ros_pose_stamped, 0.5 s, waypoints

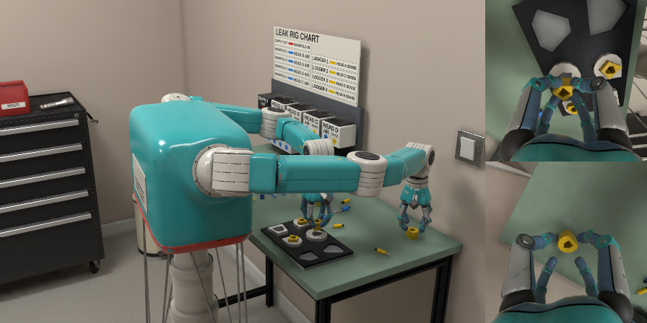R 622 -183 43, 5 1 -100, -7 100 1, 46, tips 0 -30 123, 30 0 123, 0 30 123, -30 0 123. L 350 -96 63, 0 0 -100, -81 -59 0, 24, tips 0 17 122, 17 0 122, 0 -20 122, -15 0 123. Base. Camera -304 -1295 752, 32 88 -35, 94 -35 -2
right_pose: {position: {x: 0.6223, y: -0.1826, z: 0.0427}, orientation: {x: -0.033, y: 0.999, z: 0.004, w: 0.023}}
right_gripper: {position: 0.0463}
right_thumb: {thumb_x: 0.0000, thumb_y: -0.0301, thumb_z: 0.1234}
right_index: {index_x: 0.0297, index_y: 0.0000, index_z: 0.1232}
right_middle: {middle_x: 0.0000, middle_y: 0.0296, middle_z: 0.1231}
right_ring: {ring_x: -0.0299, ring_y: 0.0000, ring_z: 0.1233}
left_pose: {position: {x: 0.3498, y: -0.0962, z: 0.0627}, orientation: {x: 0.893, y: -0.451, z: 0.001, w: 0.000}}
left_gripper: {position: 0.0242}
left_thumb: {thumb_x: 0.0000, thumb_y: 0.0174, thumb_z: 0.1224}
left_index: {index_x: 0.0167, index_y: 0.0000, index_z: 0.1225}
left_middle: {middle_x: 0.0000, middle_y: -0.0202, middle_z: 0.1222}
left_ring: {ring_x: -0.0151, ring_y: 0.0000, ring_z: 0.1227}
base: {forward: 0.0000, left: 0.0000, turn_left: 0.000}

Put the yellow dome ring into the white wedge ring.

right_pose: {position: {x: 0.6222, y: -0.1826, z: 0.0427}, orientation: {x: -0.028, y: 0.999, z: 0.005, w: 0.021}}
right_gripper: {position: 0.0462}
right_thumb: {thumb_x: 0.0000, thumb_y: -0.0302, thumb_z: 0.1233}
right_index: {index_x: 0.0298, index_y: 0.0000, index_z: 0.1232}
right_middle: {middle_x: 0.0000, middle_y: 0.0298, middle_z: 0.1238}
right_ring: {ring_x: -0.0302, ring_y: 0.0000, ring_z: 0.1236}
left_pose: {position: {x: 0.3496, y: -0.0962, z: 0.0568}, orientation: {x: 0.893, y: -0.450, z: 0.002, w: 0.001}}
left_gripper: {position: 0.0100}
left_thumb: {thumb_x: 0.0000, thumb_y: 0.0084, thumb_z: 0.1184}
left_index: {index_x: 0.0017, index_y: 0.0000, index_z: 0.1155}
left_middle: {middle_x: 0.0020, middle_y: -0.0052, middle_z: 0.1152}
left_ring: {ring_x: 0.0010, ring_y: 0.0000, ring_z: 0.1137}
base: {forward: 0.0006, left: 0.0000, turn_left: 0.000}
